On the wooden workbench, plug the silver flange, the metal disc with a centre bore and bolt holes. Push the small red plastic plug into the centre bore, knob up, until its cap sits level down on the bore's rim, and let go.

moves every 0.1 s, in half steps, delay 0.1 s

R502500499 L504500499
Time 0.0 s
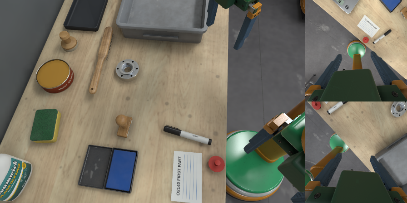C564 R536605344500600500439500580080e559559388 L543593264500600499439501579080e589555259

R496512499499502502500 L511500491
R486530498499506504500 L521500479
R475554493496510505500 L530500463e526490439
R463576485496514507493 L537500453e539482439
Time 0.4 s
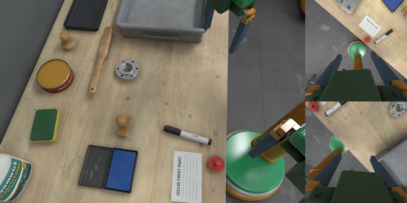C564 R534610344498600499442500581080e558560388 L545593261500600499439501580080e590555255

R462582468495516509500 L543502448e542482442
R468580447497516510490 L545502447e542488450
R482558440497514510500e421608470 L535500458e531494465
R495530446494512507500e433642457 L523500473
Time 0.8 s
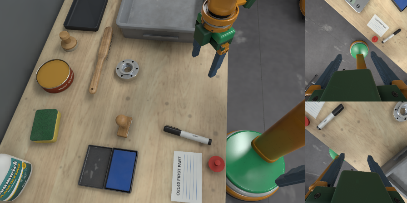C564 R527626338494600498450499587063e549568386 L552593251500600499439500579080e599551242

R499510454494510507500e449620445 L515498486
R504508459496510505500e462576445 L514500489
R506506460498508506500e469542449 L514500489
R508504450499506504492e469522449 L512500489
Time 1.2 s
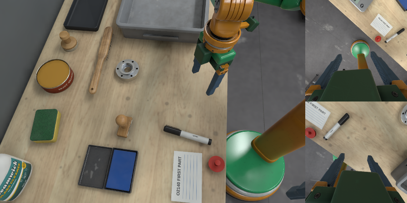C564 R526630327490599496457500590063e538592376 L555593247500600500439501579080e603551238

R517502422497506503500e459506427 L509500492
R521500400497506503487e454494403
R522500390e461490392
R525502388498500499493e473484394
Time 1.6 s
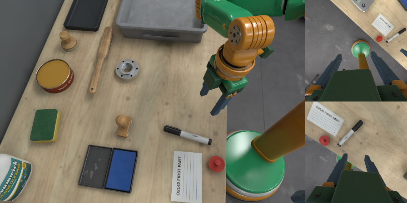C564 R529631309487599496462499593047e530595359 L556593246501600499439501579080e603551237

R529504390e484474399
R527512395e495474413
R523530407e502478430
R520546427e507488450
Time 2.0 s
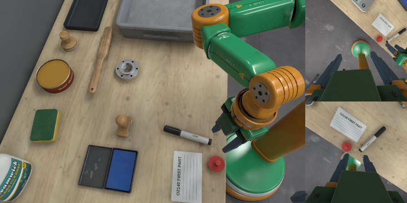C564 R534633286487599497462497593040e526590336 L556593245501600499439501579080e603551237

R513554456e505506475
R508548479
R504528493
hold
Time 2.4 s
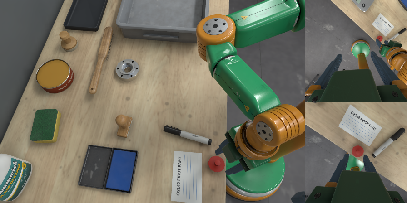C564 R536643278486599496462498593040e528590328 L557593245501600499439501579080e603551237

hold
hold
hold
hold
L506500502
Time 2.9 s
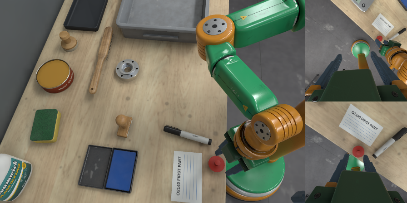C564 R536643278487599495462500593040e528590328 L556593245501600500439501579080e603551237

R503500503
hold
hold
R493516504
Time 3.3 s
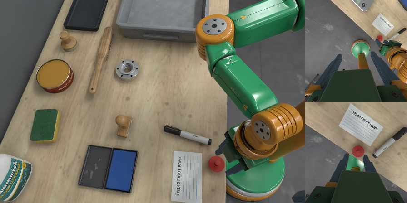C564 R536643278487599495462500593040e528591329 L557593246500600500439501579080e604551237

R485534508
R488538507
R497534503
R501520502
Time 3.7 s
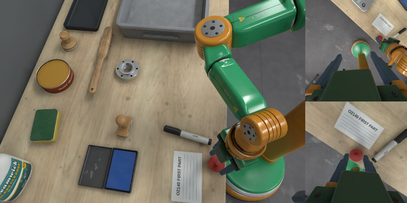C564 R533649279487599495462500593040e528593330 L557593246500600500439501579080e604551237

hold
hold
R502500501500500500460
hold
hold
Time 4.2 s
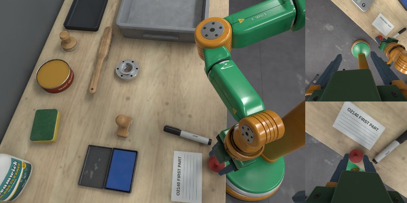C564 R533652279487599495462500593039e528595331 L557593246500600499439501579080e604551237

hold
hold
hold
R502476501
R499452504
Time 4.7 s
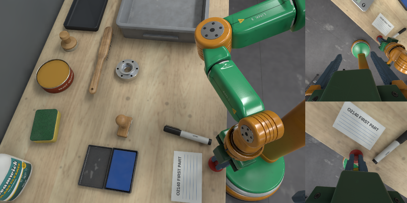C564 R533652279487599495462500593011e528595331 L557593246501600500439501579080e604551237

R483438522
R465438546
R448460570
R433486584
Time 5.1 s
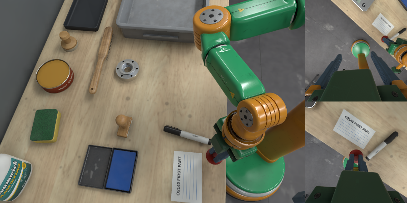C564 R531642282487599494462500593011e526589336 L557593245500600500439501579080e604551237

R427498591
R429500592
R429500592
R429500592
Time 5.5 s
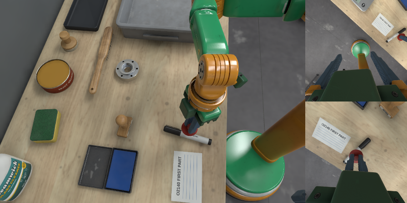C564 R514638301489599494462501592011e527587355 L557593246500600500439501579080e604551237

R429500592503500505500e521486554
R430500590
R430498590
R429500592
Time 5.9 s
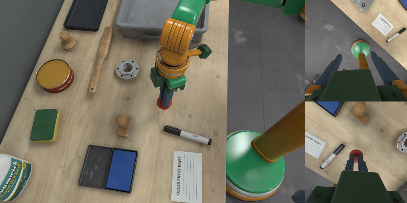C564 R500638318488599494462501592011e532585367 L557593246501600500439501579080e604551237

R429500592503502503500
R430500590
R433500584
R439500578
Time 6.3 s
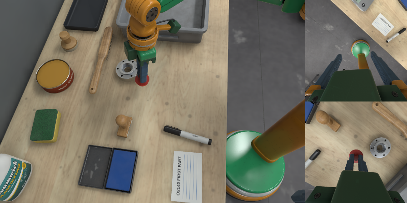C564 R483638339489599493462502593011e533584370 L557593246500600499439501579080e604551237

R455508562505500504500
R469516543
R485518523
R498516508
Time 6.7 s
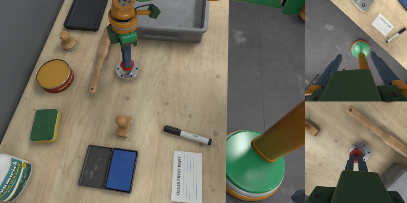C564 R473640351488599494462501593011e530585364 L557593246500600499439501579080e604551237

R503510503
hold
hold
hold
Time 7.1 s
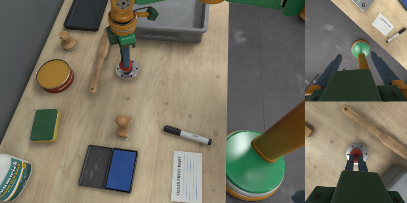C564 R471643353487599495462500593011e530585364 L557593246501600499439501579080e604551237

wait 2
R507498498
hold
R507498498
hold
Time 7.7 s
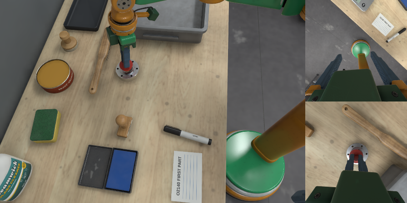C564 R472643353487599495462500593011e530585364 L557593246501600499439501579080e604551237

hold
R503502505
R502504509
R502510507
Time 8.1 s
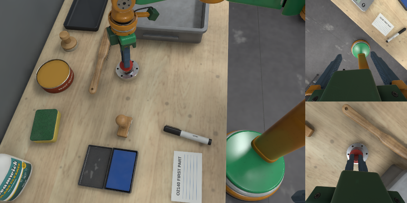C564 R472643353487599495462500593011e530586364 L557593246501600499439501579080e604551237

R501512502
R504512499
R504508499
R504504499
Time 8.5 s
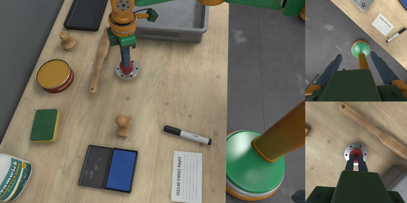C564 R471645354487599495462500593011e530586363 L557593246501600499439501579080e604551237

hold
hold
hold
R504504499
R506512500
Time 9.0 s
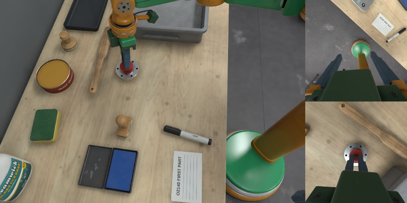C564 R471646354487599495462500593011e530587363 L557593246501600499439501579080e604551237

R506512500
R504510499
hold
hold
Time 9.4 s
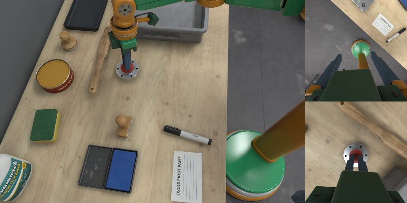C564 R471648354487599495462500593011e530588363 L557593246501600499439501579080e604551237

hold
R502502499500500500514
R502500499500500500519
hold
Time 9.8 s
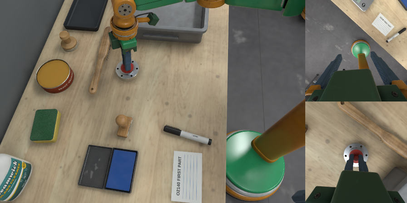C564 R471648354487599495462500593023e530588363 L557593246501600499439501579080e604551237

R506494500500500500514
R506482500
R504464499499500502526
R504446499
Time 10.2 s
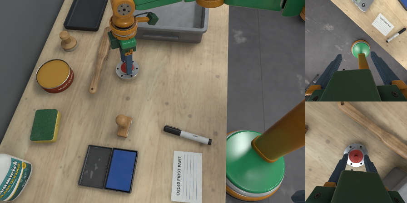C564 R471647354487599495462500593044e530587363 L557593246501600499439501579080e604551237

R504432499500500500515
R504426499
R504428499
R504438499502500501500
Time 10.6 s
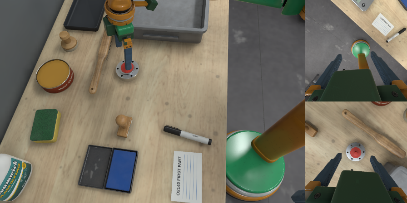C564 R471634354487599494462500593080e530582363 L557593246501600499439501579080e604551237

R504450499
R504470499
hold
hold
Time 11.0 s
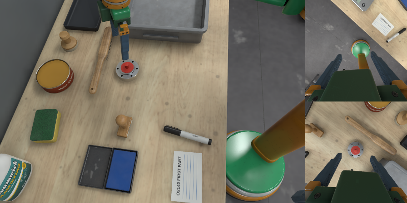C564 R471623354487599494462500593080e529577360 L557593246501600499439501579080e604551237

hold
hold
hold
hold
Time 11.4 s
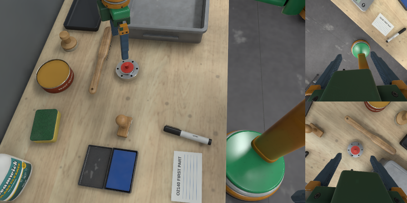C564 R471623354487599495462500593080e529577360 L557593246501600499439501579080e604551237

hold
hold
hold
hold
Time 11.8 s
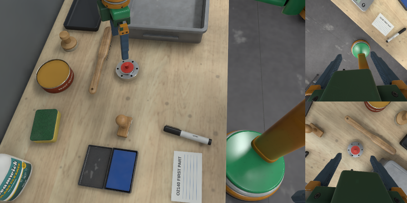C564 R471623354487599495462500593080e529577360 L557593246501600499439501579080e604551237

done
